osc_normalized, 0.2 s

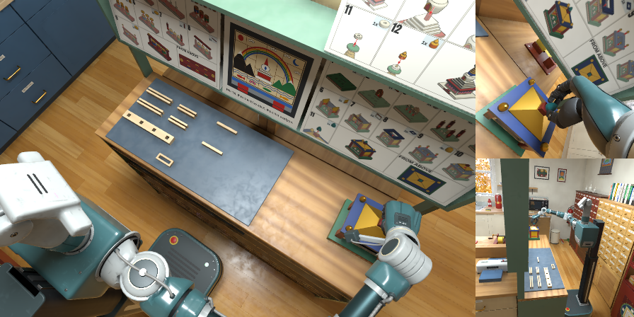R 516 -575 210, 15 -16 -97, 96 27 11, 15, tips 15 29 124, 24 58 125, 6 59 125, -10 42 58, -21 41 53. Base. Camera 183 -367 1027, 30 26 -92, 57 -82 -5

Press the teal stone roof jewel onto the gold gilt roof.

[0.001, 0.000, -0.026, 0.000, 0.000, 0.000, 1.00, 0.000, 0.000, 0.000, 0.000, 0.000, 0.000, 0.000, 0.000, 0.000, 0.000, 0.000, 0.000, 0.000, 0.000, 0.000, 0.000, 0.000, 0.000]
